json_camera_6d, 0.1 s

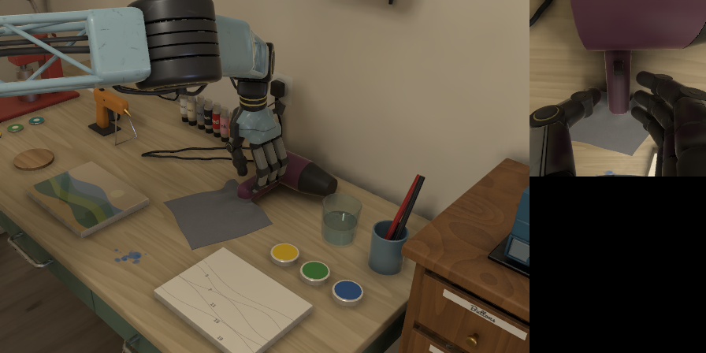R -27 -6 1357, -1 84 54, 71 38 -59, 48, tips 0 -37 176, 30 34 178, 0 35 178, -30 34 178. Camera 1534, 2 -84 -53
{"arm": {"position": [-0.027, -0.006, 1.357], "rotation": [0.704, -0.376, 0.602, 0.710, 0.385, -0.590], "gripper": 0.048, "thumb": [0.000, -0.037, 0.176], "index": [0.030, 0.034, 0.178], "middle": [0.000, 0.035, 0.178], "ring": [-0.030, 0.034, 0.178]}}

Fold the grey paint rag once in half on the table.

{"arm": {"position": [-0.036, -0.014, 1.340], "rotation": [0.845, -0.287, 0.451, 0.534, 0.468, -0.704], "gripper": 0.048, "thumb": [0.000, -0.037, 0.176], "index": [0.030, 0.034, 0.178], "middle": [0.000, 0.034, 0.178], "ring": [-0.030, 0.034, 0.178]}}
